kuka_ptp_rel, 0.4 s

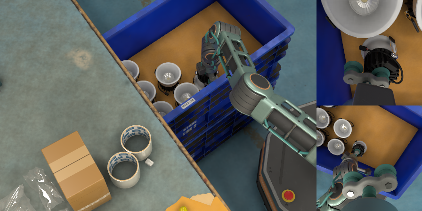R joints 153 1 4 79 10 -75 -7, 587 -244 853, 0 0 -100, 0 -100 0, 40. L joints 101 -23 63 57 67 -25 27, 521 -143 506, 0 -2 -100, 57 -82 1, 0. Torso joints 296. Camera 449 779 2122, 12 -43 -89, -98 -20 -4

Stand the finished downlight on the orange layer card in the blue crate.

R: PTP_REL {A1 -0.05, A2 0.00, A3 0.00, A4 -0.02, A5 0.00, A6 0.02, A7 0.00}
L: PTP_REL {A1 0.23, A2 0.03, A3 -0.46, A4 0.39, A5 -0.58, A6 -0.33, A7 0.47}
L: GRIP(40.0)
